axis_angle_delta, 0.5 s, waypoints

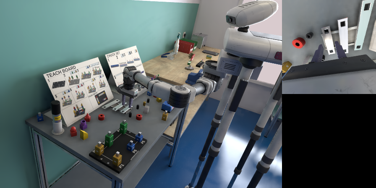R 697 166 929, 0 0 -100, 99 -16 0, 39. Base. Camera 304 1162 1579, 26 -85 -47, -93 -35 12

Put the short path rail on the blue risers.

position: 0.0 0.0 -2.7; rotation: 0.00 -0.07 1.00 0.8
base: 0.0 0.0 0.0
